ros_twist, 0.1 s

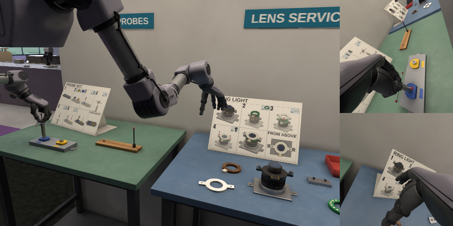R 584 -427 1120, 7 3 -100, 91 -41 5, 96, tips 15 -12 123, 26 105 124, 5 106 125, -16 106 122, -40 102 103. L 388 410 1014, -1 1 -100, -65 76 2, 4, tips 16 -37 123, 21 -53 124, 5 -60 125, -12 -41 56, -27 -38 52. Base. Camera -449 -623 1399, 90 34 -28, 36 -93 2

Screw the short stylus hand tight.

right_twist: {linear: {x: 0.000, y: 0.000, z: 0.000}, angular: {x: 0.00, y: 0.00, z: 0.00}}
right_gripper: {position: 0.096}
right_thumb: {thumb_x: 0.000, thumb_y: 0.000, thumb_z: 0.000}
right_index: {index_x: 0.000, index_y: 0.000, index_z: 0.000}
right_middle: {middle_x: 0.000, middle_y: 0.000, middle_z: 0.000}
right_ring: {ring_x: 0.000, ring_y: 0.000, ring_z: 0.000}
right_little: {little_x: 0.000, little_y: 0.000, little_z: 0.000}
left_twist: {linear: {x: 0.004, y: 0.006, z: 0.002}, angular: {x: 0.00, y: -0.01, z: -1.89}}
left_gripper: {position: 0.000}
left_thumb: {thumb_x: 0.000, thumb_y: 0.000, thumb_z: 0.000}
left_index: {index_x: 0.000, index_y: 0.000, index_z: 0.000}
left_middle: {middle_x: 0.000, middle_y: 0.000, middle_z: 0.000}
left_ring: {ring_x: 0.000, ring_y: 0.000, ring_z: 0.000}
left_little: {little_x: 0.000, little_y: 0.000, little_z: 0.000}
cmd_vel: {linear: {x: 0.000, y: 0.000}, angular: {z: 0.00}}
